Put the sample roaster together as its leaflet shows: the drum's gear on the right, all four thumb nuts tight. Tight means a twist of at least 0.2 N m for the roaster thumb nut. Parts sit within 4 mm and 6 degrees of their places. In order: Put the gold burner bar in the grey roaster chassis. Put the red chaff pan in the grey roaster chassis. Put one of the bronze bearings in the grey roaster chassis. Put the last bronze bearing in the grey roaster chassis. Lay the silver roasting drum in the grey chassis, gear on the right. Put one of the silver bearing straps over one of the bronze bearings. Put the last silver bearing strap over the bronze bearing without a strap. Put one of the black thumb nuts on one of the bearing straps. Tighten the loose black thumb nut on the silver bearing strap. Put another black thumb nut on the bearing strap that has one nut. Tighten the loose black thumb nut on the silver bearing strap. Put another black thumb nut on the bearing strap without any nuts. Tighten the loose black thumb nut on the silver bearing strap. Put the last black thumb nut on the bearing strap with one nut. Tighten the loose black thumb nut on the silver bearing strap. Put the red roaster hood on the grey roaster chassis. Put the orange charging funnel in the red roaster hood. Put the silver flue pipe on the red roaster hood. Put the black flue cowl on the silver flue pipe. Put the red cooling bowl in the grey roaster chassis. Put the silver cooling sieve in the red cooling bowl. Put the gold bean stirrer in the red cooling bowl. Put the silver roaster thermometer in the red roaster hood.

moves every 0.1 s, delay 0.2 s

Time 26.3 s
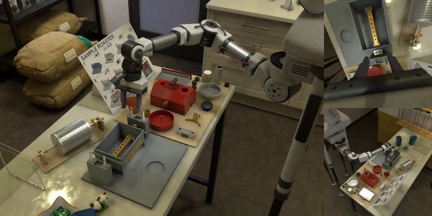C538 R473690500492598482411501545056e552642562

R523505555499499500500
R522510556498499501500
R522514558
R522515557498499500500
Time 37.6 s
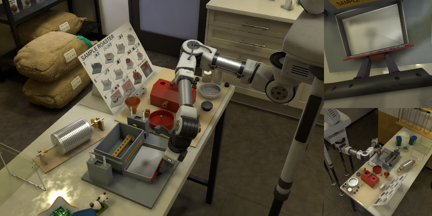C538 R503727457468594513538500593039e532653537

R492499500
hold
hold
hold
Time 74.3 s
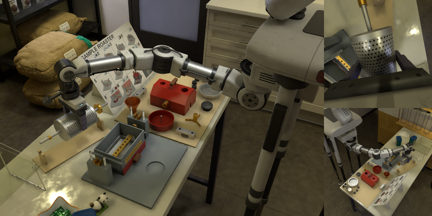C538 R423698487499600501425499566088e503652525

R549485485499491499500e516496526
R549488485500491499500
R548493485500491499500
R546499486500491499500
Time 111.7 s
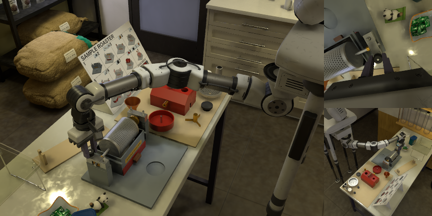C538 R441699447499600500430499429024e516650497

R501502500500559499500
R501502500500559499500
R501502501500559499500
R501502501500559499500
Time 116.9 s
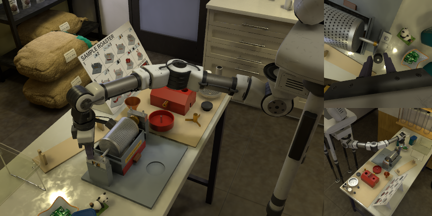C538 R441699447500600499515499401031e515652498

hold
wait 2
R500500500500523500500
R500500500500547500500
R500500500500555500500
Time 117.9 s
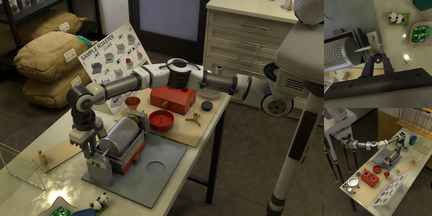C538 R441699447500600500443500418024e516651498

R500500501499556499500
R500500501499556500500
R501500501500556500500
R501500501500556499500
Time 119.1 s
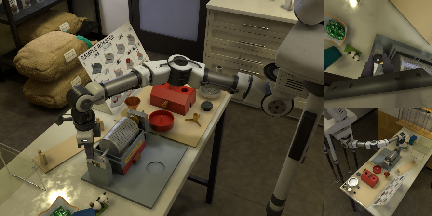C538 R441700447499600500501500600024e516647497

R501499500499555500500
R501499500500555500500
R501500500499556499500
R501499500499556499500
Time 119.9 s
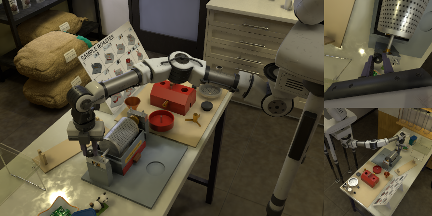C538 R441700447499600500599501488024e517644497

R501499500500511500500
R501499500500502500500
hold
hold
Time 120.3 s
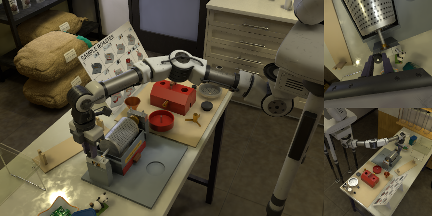C538 R441700447499600499581500441026e517642497

R499501500500496500500
R499500500500476500500
R500500500500456500500
R500500500500446500500
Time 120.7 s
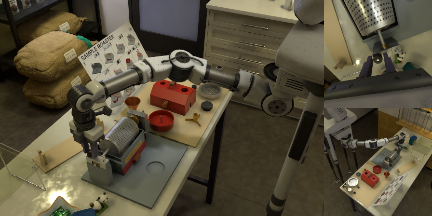C538 R441699447499600499582500443031e517642497

R500501500501444500500
R500500500501445501500
R500500499500445501500
R500500500500444500500
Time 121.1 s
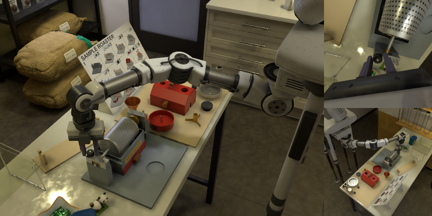C538 R441700447500600500599500514031e517645497

R500500500500444500500
R500500500500444500500
R500500500500445501500
R500500500500445501500
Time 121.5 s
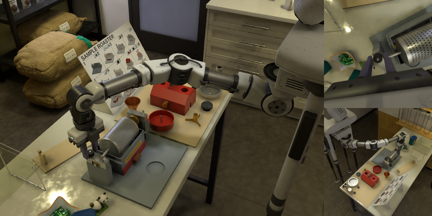C538 R441699447500600499555501583031e516646497

R500501500500444500500
R500501500500444500500
R500500500500445501500
R500500501500445501500
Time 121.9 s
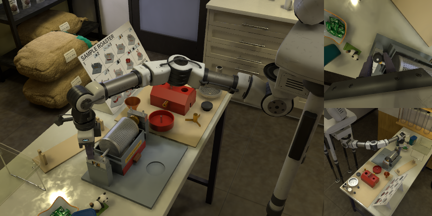C538 R441700447500600499475501597031e516648498

R500500500501444500500
R500500500501444500500
R500500499500444500500
R500500500500445500500
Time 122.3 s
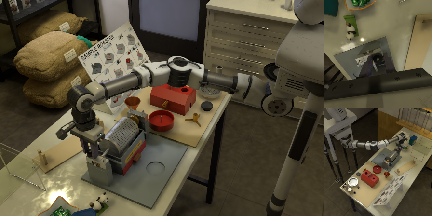C538 R441700447500600500411500546031e516649498

R500500500500445500500
R500500500500444500500
R500501500500444501500
R500501500500445501500
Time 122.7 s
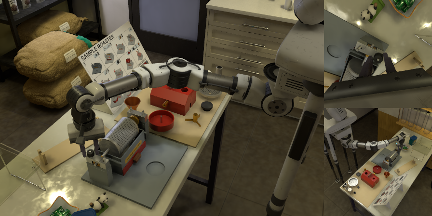C538 R441700447500600500407500464031e516650498

R500500500500445500500
R500499500500444500500
R500500500500448500469
R500500500501467500500
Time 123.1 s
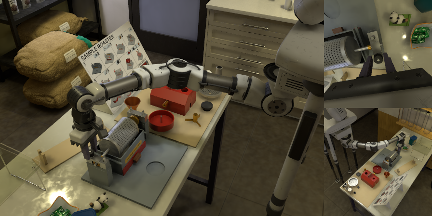C538 R441700447500600499464499407031e516652498

R500500500500487500500
R500500500500497500500
hold
hold
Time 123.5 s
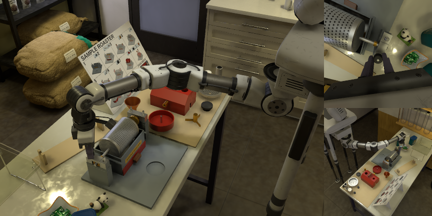C538 R441700447500600499515499401024e515652498

R500500500500500500500
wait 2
R500500500500523500500
R500500500500547500500
R500500500500555500500
R500500500500556500500
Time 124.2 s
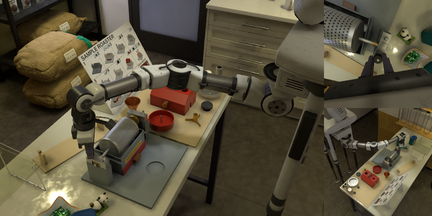C538 R441700447500600499502499400024e515652498

R500500500500556500500
R500500500500556500500
R500500501499556500500
R500500501499556500500
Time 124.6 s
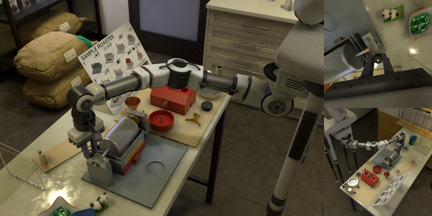C538 R441700447499600500427499432024e516651498

R500500501500556499500
R500500501500556499500
R500500501499556500500
R501500501499556500500
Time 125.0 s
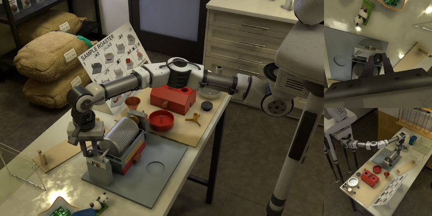C538 R441700447500600500400500510024e516650497

R501500501500556499500
R501500501500555499500
R501500501500555499500
R501500500499556499500
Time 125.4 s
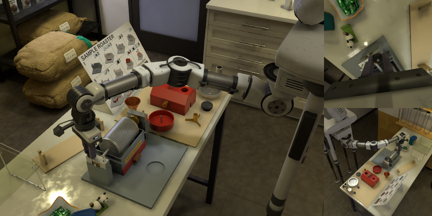C538 R441700447499600500441500581024e516649498

R501500500499556499500
R501500500499556499500
R501500500499556499500
R501500500499556499500
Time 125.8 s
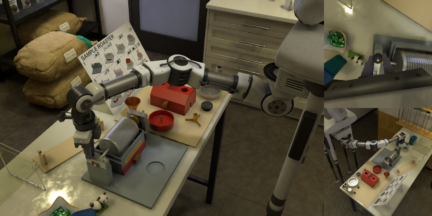C538 R441700447499600500521500598024e516647497

R501500500499556500500
R501499500499556500500
R501499499499556500500
R501499499499556500500
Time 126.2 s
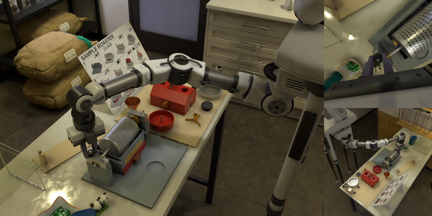C538 R441700447499600500587501549024e517646497

R501499499499556499500
R501499499499552499514
R500499499500532500507
R500499499500511500500
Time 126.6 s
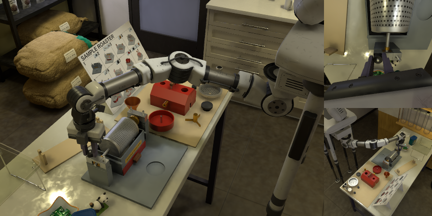C538 R441700447499600500594500467024e517644497

hold
R500500501499496500500
R500501501500476500500
R500501501500456500500
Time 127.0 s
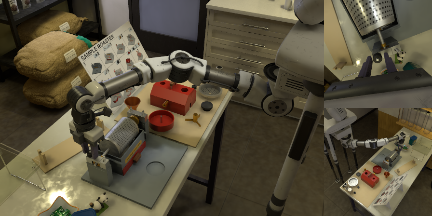C538 R441700447499600500581500441031e517643496

R500500499500446500500
R500500500500444500500
R500500500501444500500
R500500500500445501500
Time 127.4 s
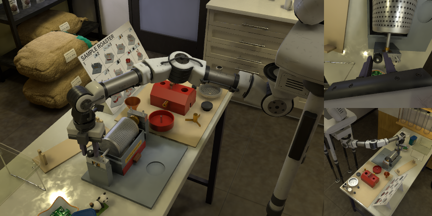C538 R441700447500600499600500493031e517644497

R500501499500445501500
R500501500500444500500
R500500500501444500500
R499500500500445501500
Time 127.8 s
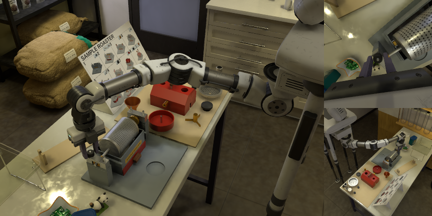C538 R441700447499600499572501569031e516646497

R500500500500445501500
R500500500500444500500
R500500500500444500500
R500500500500444500500
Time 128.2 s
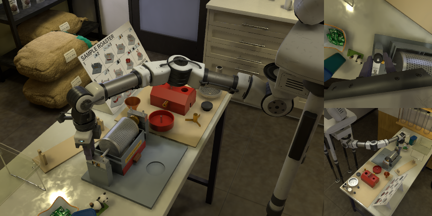C538 R441700447499600499496501600031e516648498

R500500501500445501500
R500500500500445501500
R500500500500444500500
R501500500501444500500
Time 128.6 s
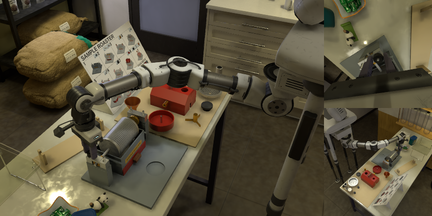C538 R441700447500600499423500563031e516649498

R500500500500445501500
R500500500500445500500
R500500500500444500500
R500500499500444500500
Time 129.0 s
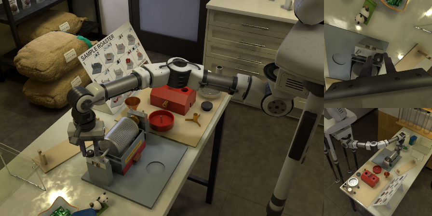C538 R441700447499600499401499485031e516650498

R500500500500444501500
R500500500500444501500
R500501500501445500500
R500501500501449500469
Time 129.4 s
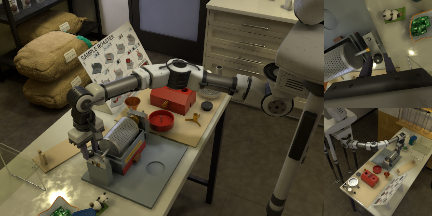C538 R441700447500600499446499416031e516651498

R499500500500467500500
R500500500500486500500
hold
hold
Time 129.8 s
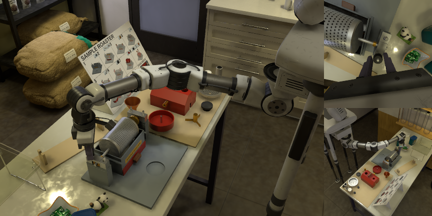C538 R441700447500600499513499401027e515652498

hold
hold
R500500500500524500500
R500501500500547500500
R500501500500555500500
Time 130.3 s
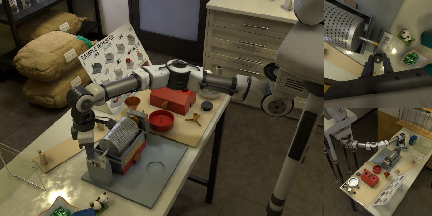C538 R441700447500600499516499401024e515652498

R500501500500556499500
R501501500500556499500
R501501500500556500500
R501501500500556500500
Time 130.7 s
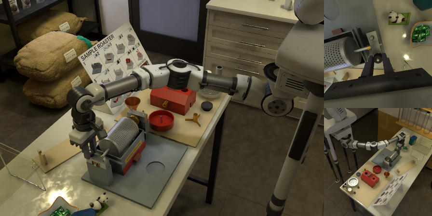C538 R441700447500600500443499418024e515651498

R501500499499556500500
R501500499499556500500
R501500500499556500500
R501500500499556500500
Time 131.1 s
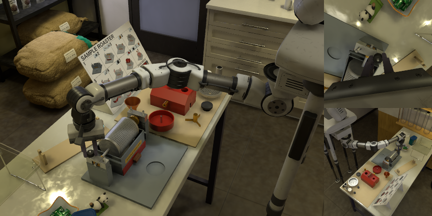C538 R441700447499600500401499489024e516650498

R501500500499556499500
R500500500499555499500
R500500500500555499500
R500500500500556499500
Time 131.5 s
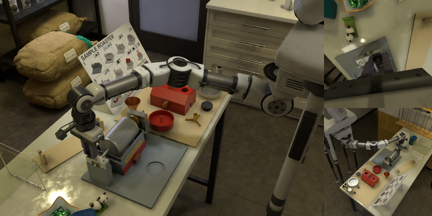C538 R441700447499600500426500567024e516649498

R500499500499556499500
R500499500499556500500
R500500500499556500500
R500500500499556500500
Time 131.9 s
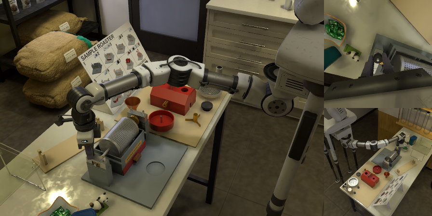C538 R441700447500600500500500600024e516648497

R500500500499556500500
R500500500499556500500
R500500500499556500500
R500500500499556500500
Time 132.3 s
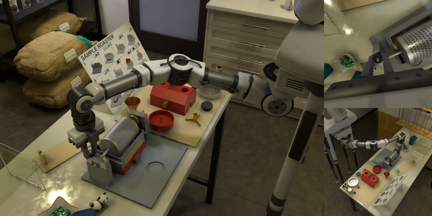C538 R441700447499600500575500566024e516646497

R500500500499556500500
R500500500499556500500
R500500500499552500515
R501499500500532500507
